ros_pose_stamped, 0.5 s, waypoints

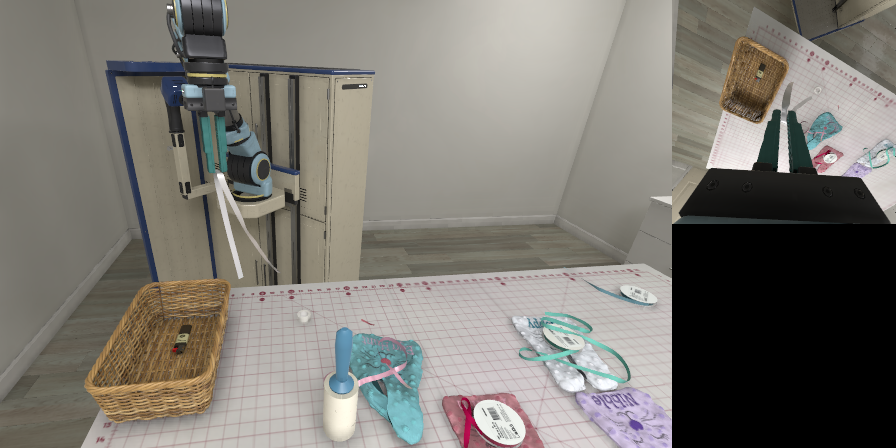R 530 -515 1302, 2 -2 -100, 40 92 -1, 10. Camera 1071 -896 1482, -52 74 -42, 81 59 3
pose: {position: {x: 0.5295, y: -0.5153, z: 1.3021}, orientation: {x: 0.203, y: 0.979, z: -0.009, w: 0.014}}
gripper: {position: 0.0095}

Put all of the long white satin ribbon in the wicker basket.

pose: {position: {x: 0.5129, y: -0.6209, z: 1.3015}, orientation: {x: 0.350, y: 0.936, z: -0.018, w: 0.022}}
gripper: {position: 0.0078}
